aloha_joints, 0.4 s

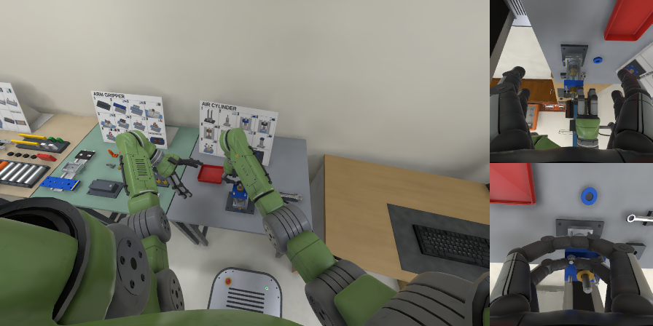R joints -36 16 44 42 134 128 -104, 501 107 152, 0 0 -100, 7 -100 0, 0, tips 18 -5 129, 18 5 129, -18 11 131, -18 -12 131. L joints 34 -11 75 35 142 165 -96, 449 281 201, 0 -65 -76, 100 0 0, 126, tips 18 74 147, 18 -74 147, -18 -74 147, -18 74 147. Torso joints 822. Base. Camera 106 12 839, 58 8 -81, 14 -99 0
[0.586, -0.197, 1.318, 0.610, 2.481, 2.882, -1.684, 1.00, 0.018, 0.074, 0.147, 0.018, -0.074, 0.147, -0.018, -0.074, 0.147, -0.018, 0.074, 0.147, -0.626, 0.283, 0.765, 0.740, 2.343, 2.235, -1.816, 0.00, 0.018, -0.005, 0.129, 0.018, 0.005, 0.129, -0.018, 0.011, 0.131, -0.018, -0.012, 0.131, 0.822, 0.000, 0.000, 0.000]

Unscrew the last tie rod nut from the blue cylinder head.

[0.587, -0.198, 1.319, 0.609, 2.481, 2.882, -1.685, 1.00, 0.018, 0.074, 0.147, 0.018, -0.074, 0.147, -0.018, -0.074, 0.147, -0.018, 0.074, 0.147, -0.649, 0.280, 0.829, 0.648, 2.369, 2.189, -2.363, 0.00, 0.018, 0.012, 0.114, 0.018, -0.022, 0.105, -0.018, -0.021, 0.104, -0.018, 0.018, 0.105, 0.822, 0.000, 0.000, 0.000]
